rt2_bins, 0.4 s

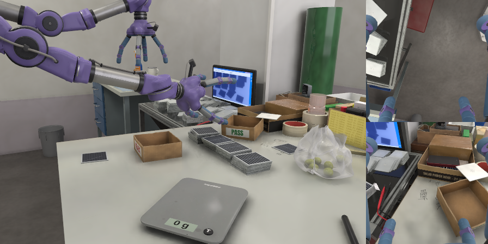R 967 -81 131, 89 36 -27, 9 -73 -68, 195, tips 0 -110 179, 110 0 178, 1 109 179, -110 0 179. L 777 305 260, 0 0 -100, -35 -94 0, 195, tips 0 110 179, 110 0 179, 0 -110 179, -110 0 179. Camera 464 -1159 361, 32 91 -26, 94 -33 0

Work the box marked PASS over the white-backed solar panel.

0 124 129 127 128 128 128 0 128 128 128 128 128 128 127 129 128 128 128 128 128 128 128 128 128 128 0 128 128 128 128 128 128 128 128 128 128 128 128
